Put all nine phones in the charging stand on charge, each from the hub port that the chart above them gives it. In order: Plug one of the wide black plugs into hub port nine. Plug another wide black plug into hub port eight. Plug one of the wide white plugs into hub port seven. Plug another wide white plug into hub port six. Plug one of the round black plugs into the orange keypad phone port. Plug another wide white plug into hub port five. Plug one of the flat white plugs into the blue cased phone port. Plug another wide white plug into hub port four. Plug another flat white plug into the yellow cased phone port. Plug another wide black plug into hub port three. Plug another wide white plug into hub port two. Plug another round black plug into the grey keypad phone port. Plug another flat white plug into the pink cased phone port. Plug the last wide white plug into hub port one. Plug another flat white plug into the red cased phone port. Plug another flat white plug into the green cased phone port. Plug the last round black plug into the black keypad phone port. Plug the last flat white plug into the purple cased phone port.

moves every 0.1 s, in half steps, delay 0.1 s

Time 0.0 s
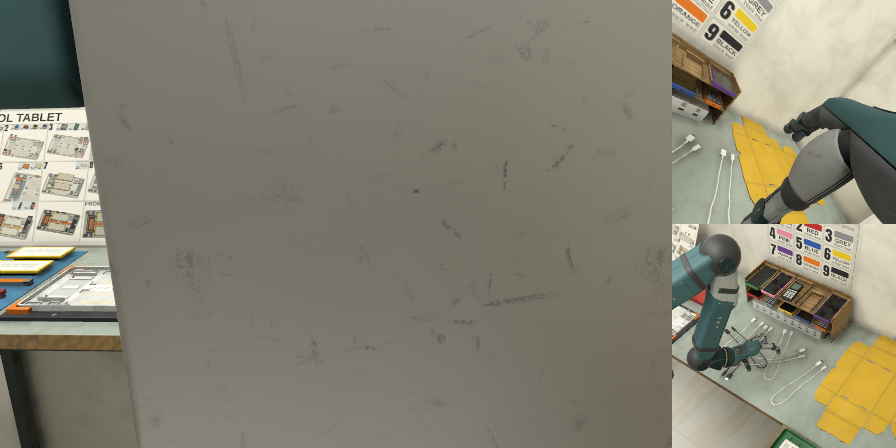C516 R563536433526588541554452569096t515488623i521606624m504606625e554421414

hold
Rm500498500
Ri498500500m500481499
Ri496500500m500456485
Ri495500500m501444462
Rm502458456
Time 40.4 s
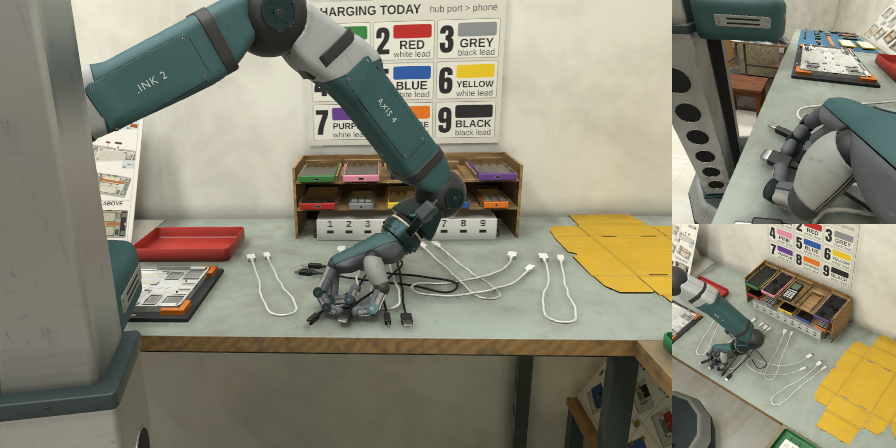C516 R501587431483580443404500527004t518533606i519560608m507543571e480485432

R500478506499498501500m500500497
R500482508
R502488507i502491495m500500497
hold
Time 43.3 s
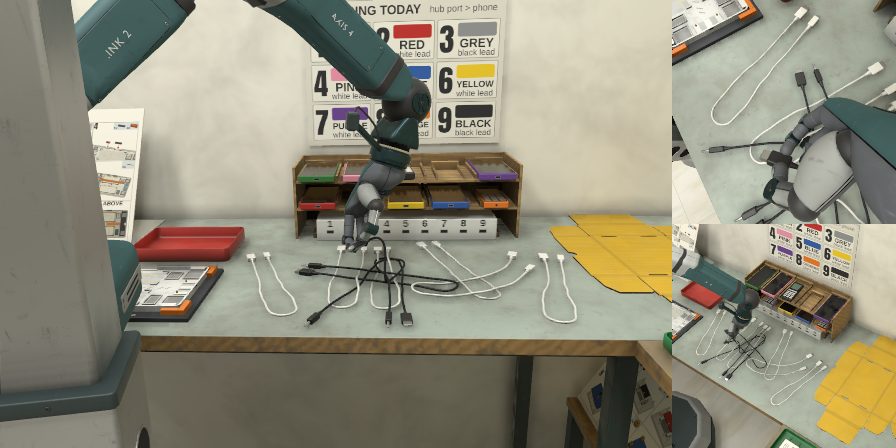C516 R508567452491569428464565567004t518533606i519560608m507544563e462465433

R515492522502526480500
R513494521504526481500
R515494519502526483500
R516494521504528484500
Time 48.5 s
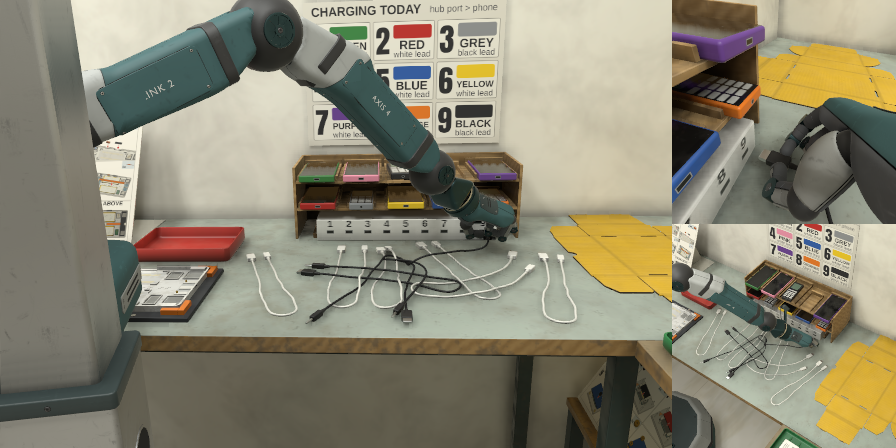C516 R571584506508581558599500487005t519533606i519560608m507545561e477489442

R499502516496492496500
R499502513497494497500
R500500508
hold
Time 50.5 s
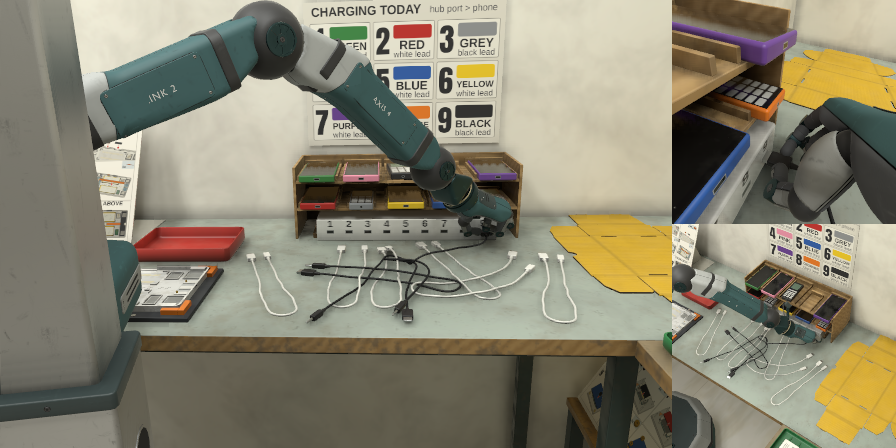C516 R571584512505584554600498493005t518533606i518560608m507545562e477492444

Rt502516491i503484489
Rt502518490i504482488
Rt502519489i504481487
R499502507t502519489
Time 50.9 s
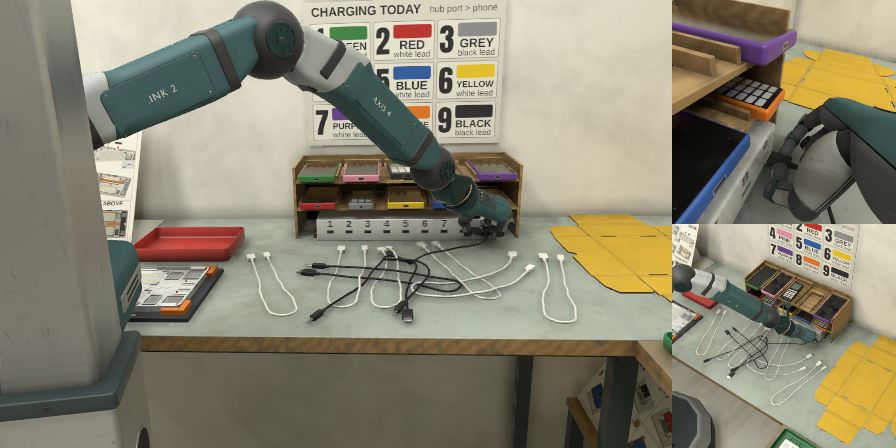C516 R571584512506584555600498493004t518533606i519560608m507545562e477492444

R500502508
R500502511500498500500
R499502513
R500502514
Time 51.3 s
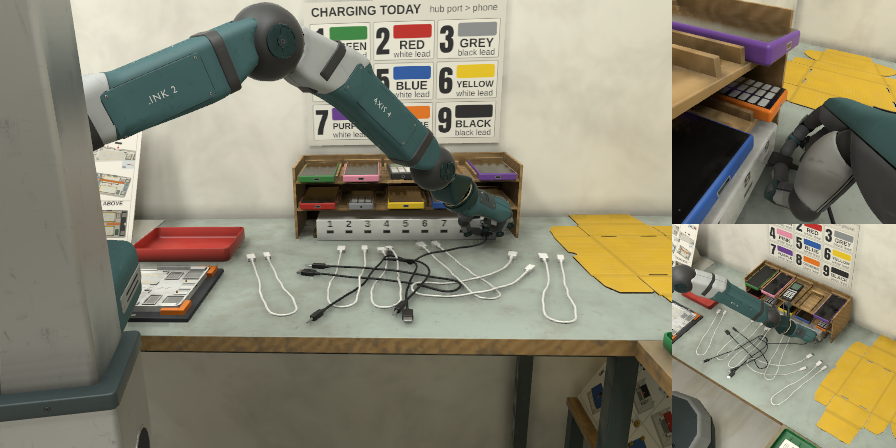C516 R571584513505584555600498494005t517533606i519560608m507545562e477493445

R500502514
hold
hold
R500500503
R500500500
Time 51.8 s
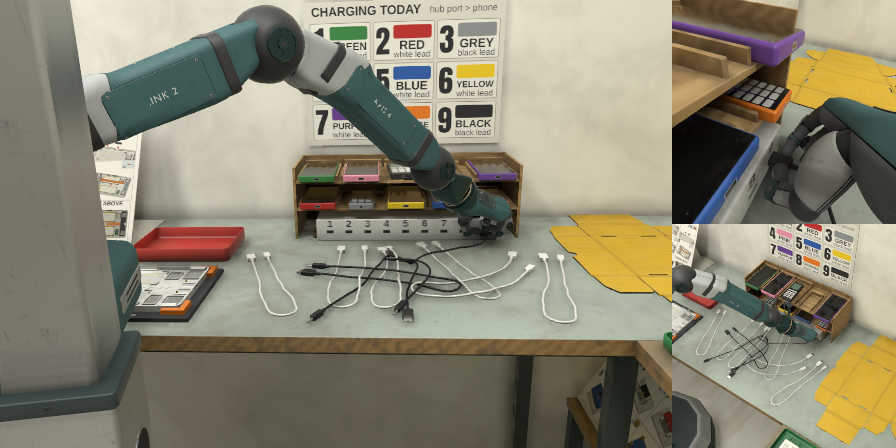C516 R571584514505583555600498494005t517533606i518560608m507545562e477493445

hold
hold
R499500501500500500500
hold
hold
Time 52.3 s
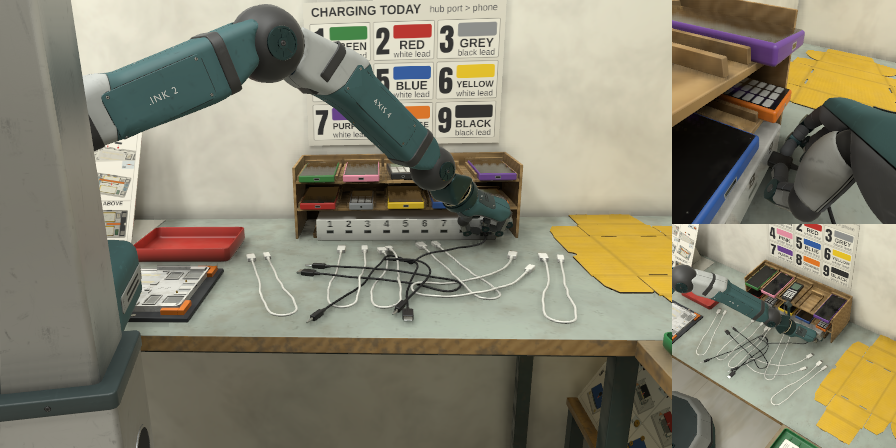C516 R571584514505583555600498494005t517533606i519560608m507545562e477493445

hold
Rt502512494i502488493
Rt500502499i500498499
Rt500498500i500502500
Rt500496501i500504500
Rt500495500i500504500
Rt500497500
Ri499502500m500499504
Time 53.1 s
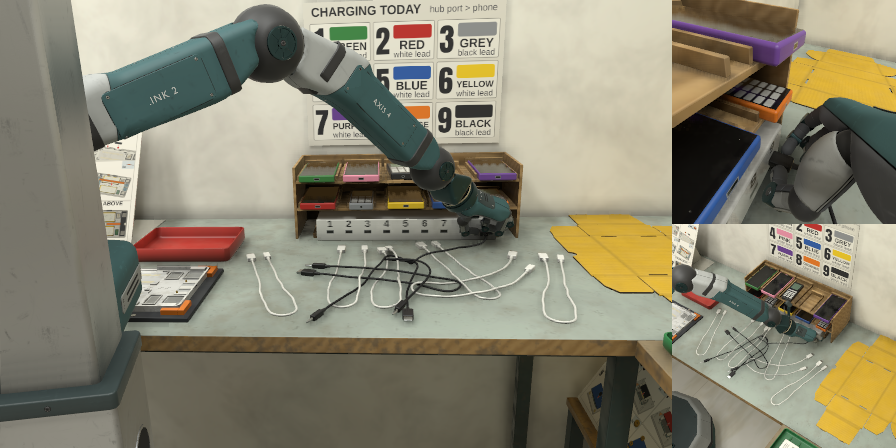C516 R571584514505584555600498494010t517530607i518563608m507545562e477493445

Rm500499506
R501496499
R500486494m500500506
R498476493m500500505
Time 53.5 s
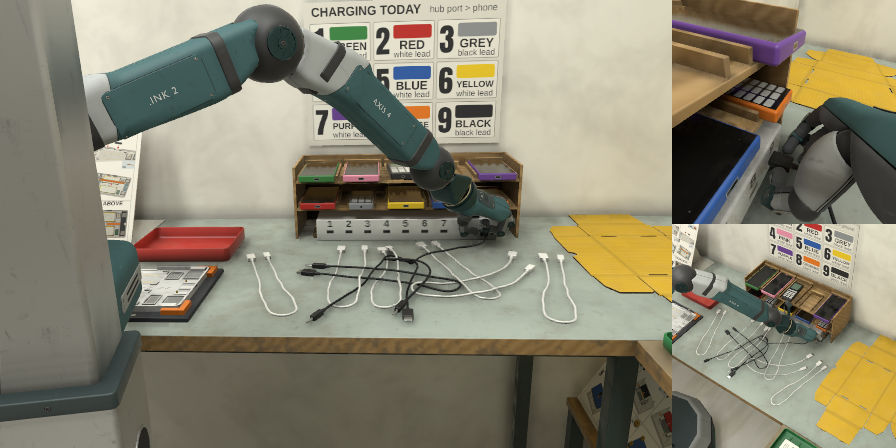C516 R571584514505584555600498494011t517529606i518565608m507544567e477493445

R498470490499502501500m500499505
R495470482497500503500
R486472462490496502500
R478472444482492502500
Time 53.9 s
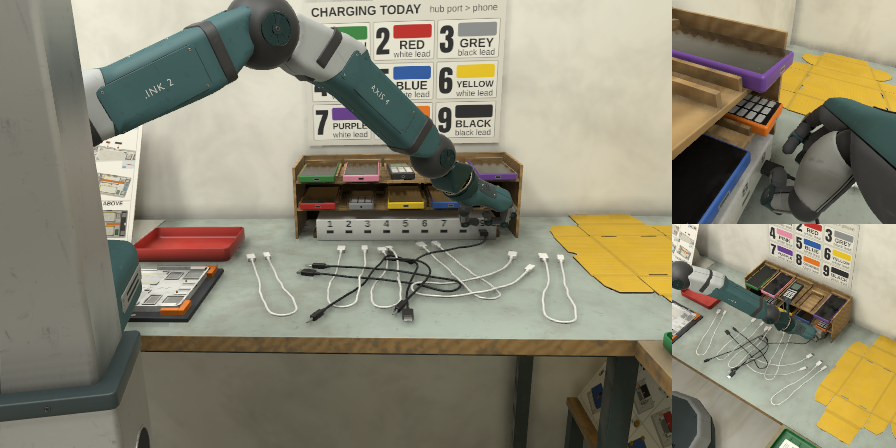C516 R571579512505584554600498493011t517529606i517565608m507544573e476488443

R475472436477490504500
R475476439475486504500
R479482450475482504500
R483486459473482505500
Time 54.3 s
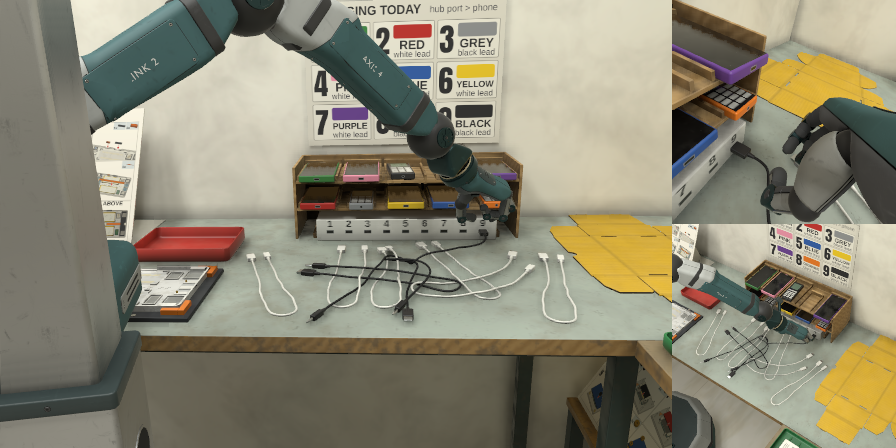C516 R565573498500591541600500501011t517529606i517565608m507543574e472477437

R485488467475480506500
R485490472475478506500
R488492475476478505500
R488494478478478506500
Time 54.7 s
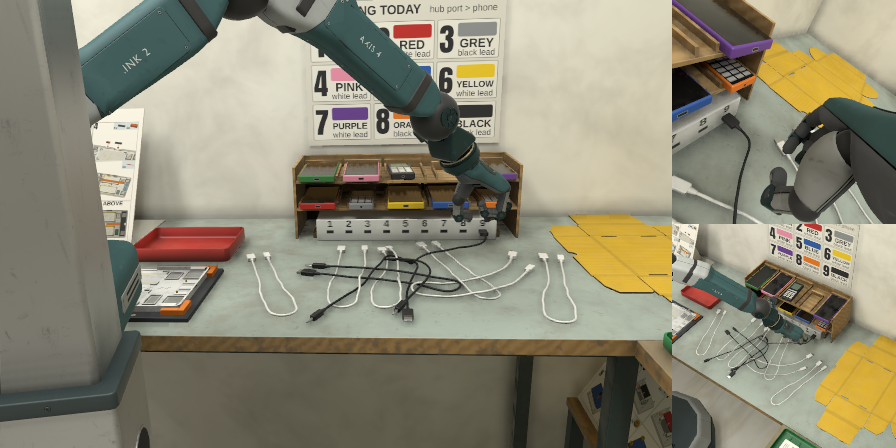C516 R561570490492597523599505516011t517529606i517565608m507543574e470473435

R489494479478476506500
R491494480479476508500
R490496482479476508500
R490496482479474508500
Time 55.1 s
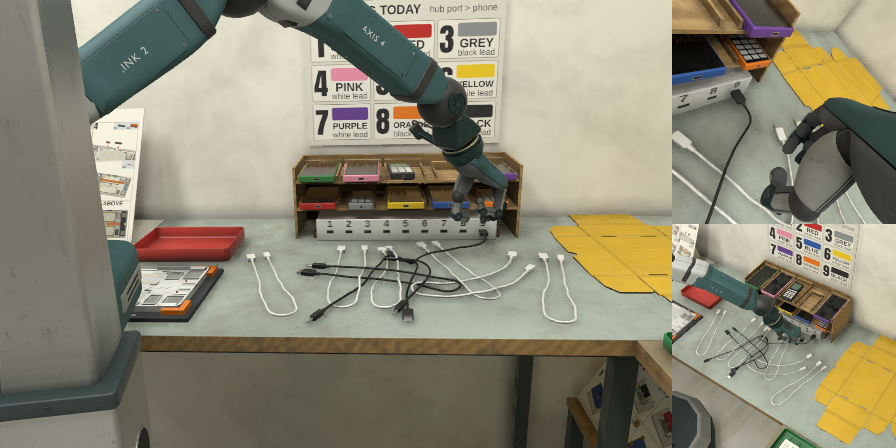C516 R559569485486599507595512530011t517529606i517565608m507543574e470473434

R488496483480474509500
R490496485480474509500
R491496483483472509500
R491496483483472509500
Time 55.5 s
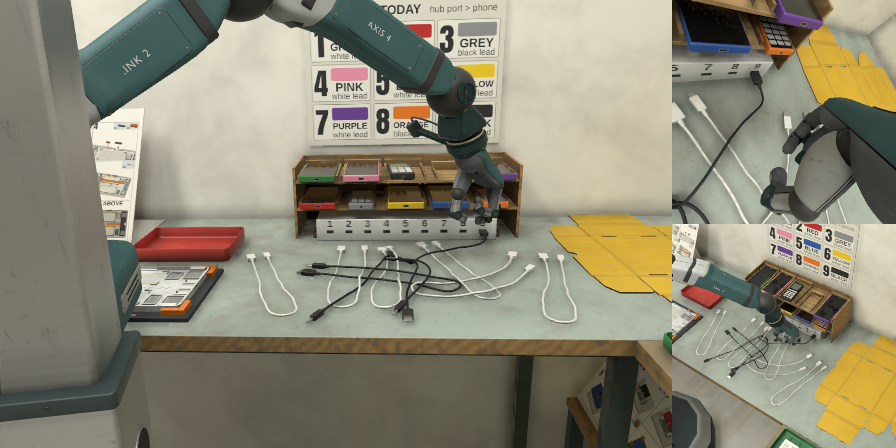C516 R556568480479597487585525546011t517529606i517565608m507543574e471475434

R488496483485472510500
R490498485485472510500
R490498485486472512500
R490498482486472512500
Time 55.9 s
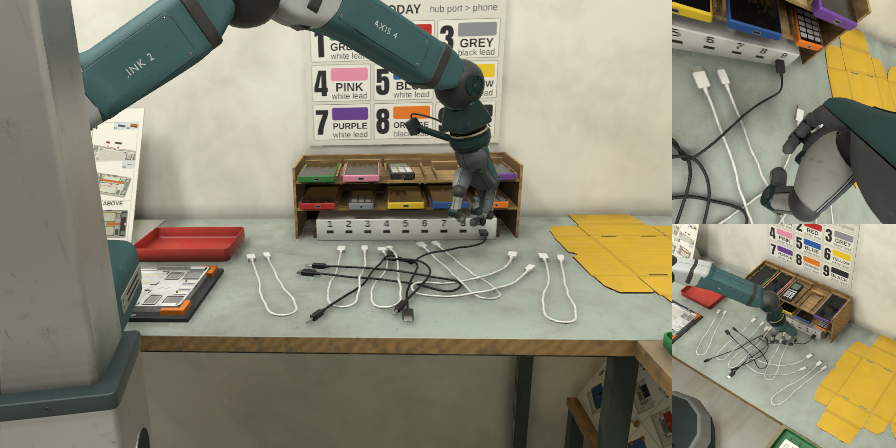C516 R553568476477593470572537560011t517529606i517565608m507543574e473477434

R490500482486472512500
R488500483488472513500
R490500485489472512500
R491500483489470512500
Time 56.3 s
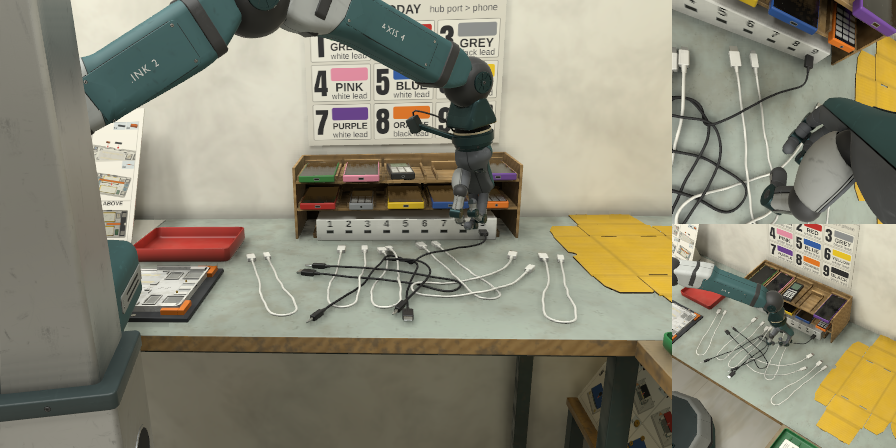C516 R551567472477588458556547568011t517529606i517565608m507543574e475479435

R490502482490470513500
R488502483490472513500
R488502483492472514500
R488504483492470514500
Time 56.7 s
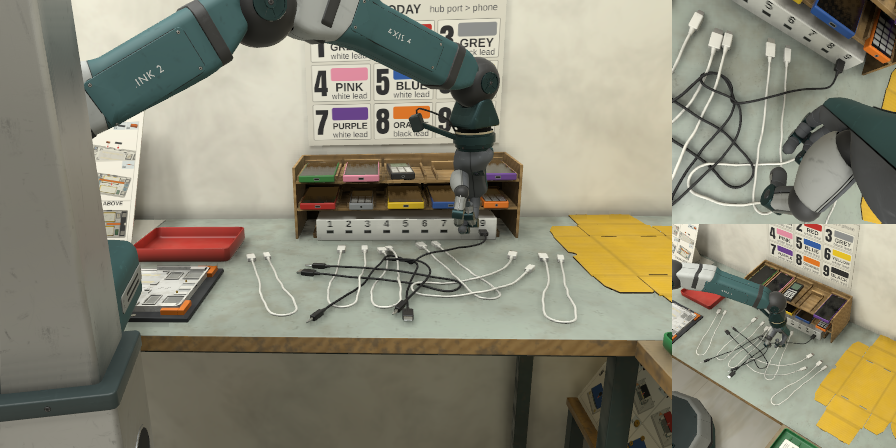C516 R549567467480582446533558575011t517529606i517565608m507543574e476482435

R490504482493470516500
R487504482493472516500
R487504482495472517500
R488504483496472516500
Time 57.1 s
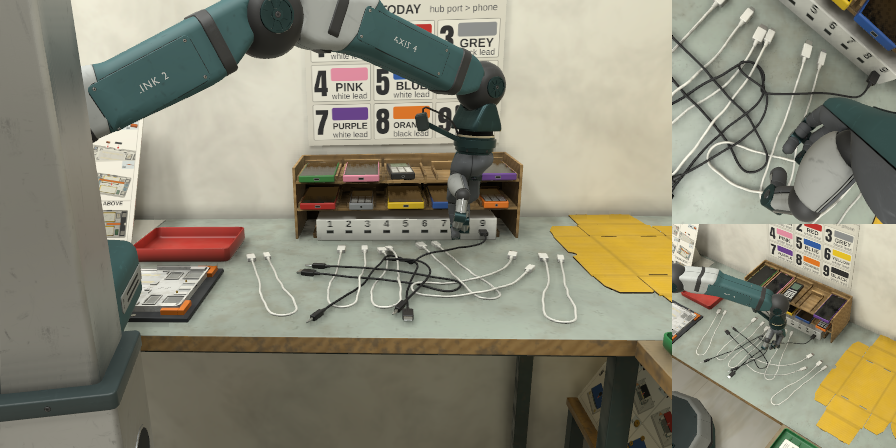C516 R546568463484577438509564577011t517529606i517565608m507543574e478486436

R488506483496472516500
R487506482498472517500
R487506482498472517500
R488506483499472518500
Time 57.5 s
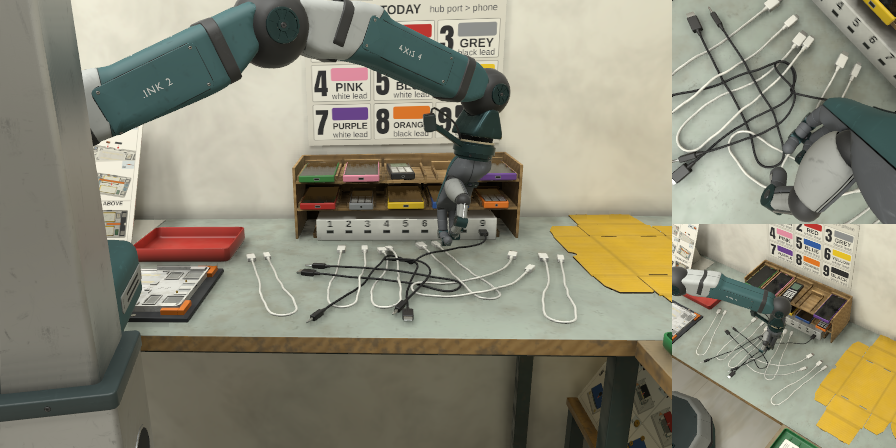C516 R544569459489574433485565574011t517529606i517565608m507543574e480489436

R488506483499472518500
R487506482502472518500
R487506482502474518500
R488508483502474518500
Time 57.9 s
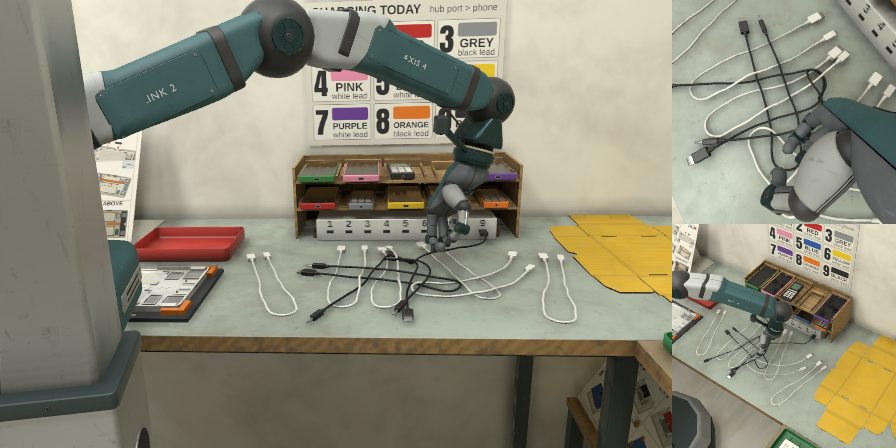C516 R541570455494573432461561569011t517529606i517565608m507543574e481491436

R488508483503474520500
R488508483503474520500
R488508483503476520500
R487508482505476521500
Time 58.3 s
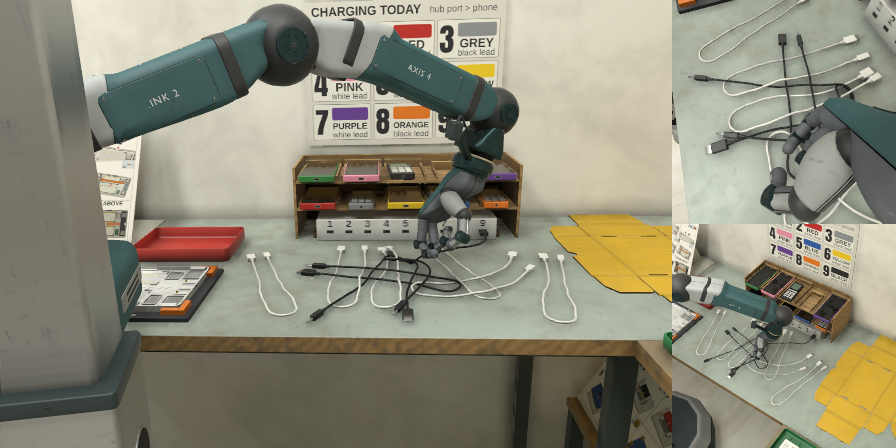C516 R539572451497574433440552560011t517529606i517565608m507543574e483494436

R487508482506476520500
R487508482508476521500
R488508483508478521500
R488510483508478521500
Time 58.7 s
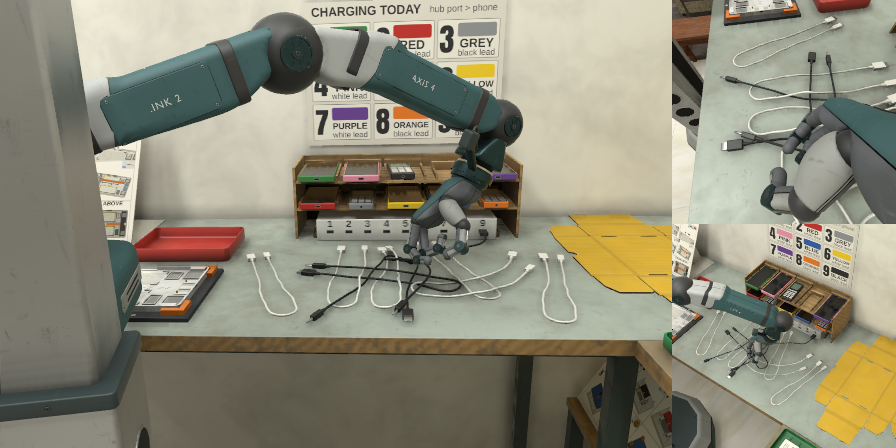C516 R536574448498577436422539550011t517529606i517565608m507543574e484497435

R487508482509478522500
R487508482511480521500
R488510483511480521500
R490508485509484520500
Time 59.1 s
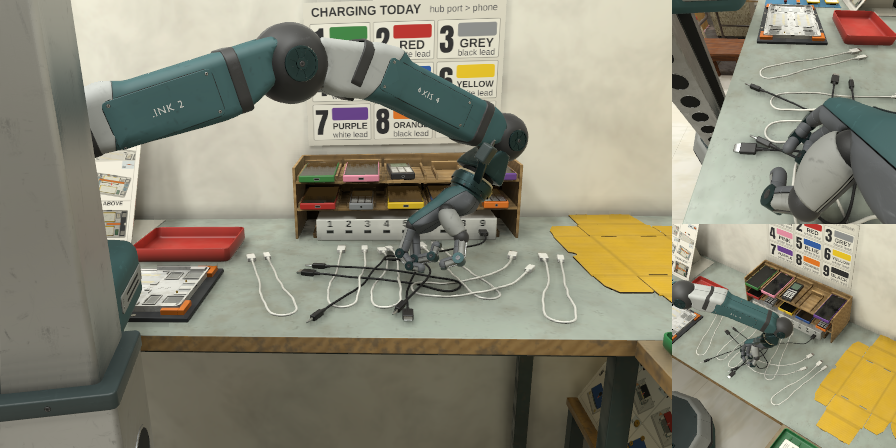C516 R534575444495580441411524540011t517529606i517565608m507543574e486499434

R494504492505492510500
hold
R499498501500500500500
hold
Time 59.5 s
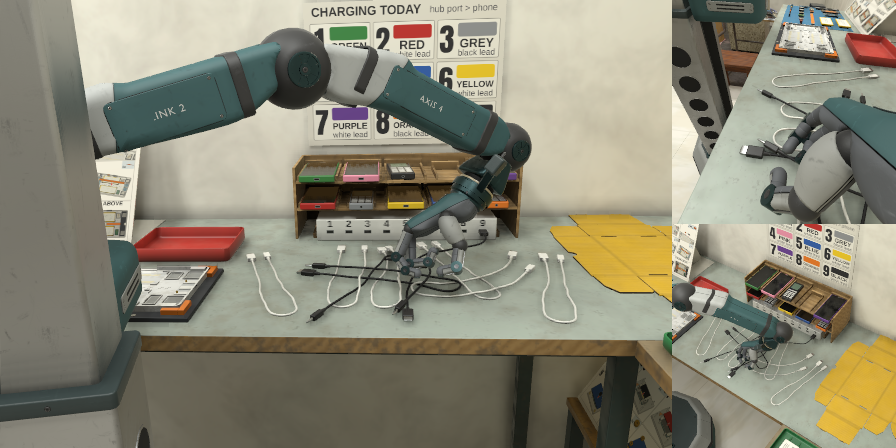C516 R532577442492583445406513532011t517529606i517565608m507543574e486501434

R498502496502498504500
R494504489506492511500
R492506485510488515500
R493506487509488514500
